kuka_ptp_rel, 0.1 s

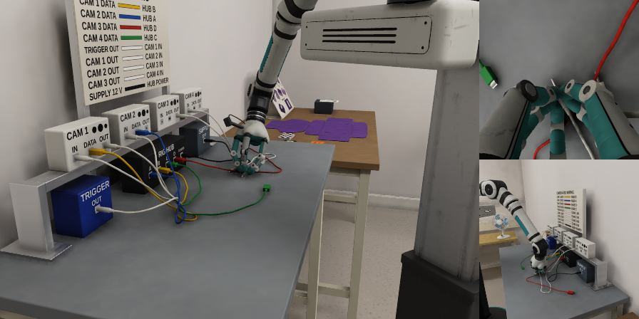R joints 2 85 59 26 62 28, 592 80 19, -36 41 -84, 55 -63 -54, 10, tips 0 -11 145, 11 -5 145, 11 8 146, -10 10 146, -11 -4 145. Torso joints 930. Base. Camera -434 651 401, 84 -45 -29, -47 -88 0

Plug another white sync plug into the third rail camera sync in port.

PTP_REL {A1 0.51, A2 -1.30, A3 2.84, A4 0.11, A5 -1.26, A6 -1.08}
GRIP(0.0)
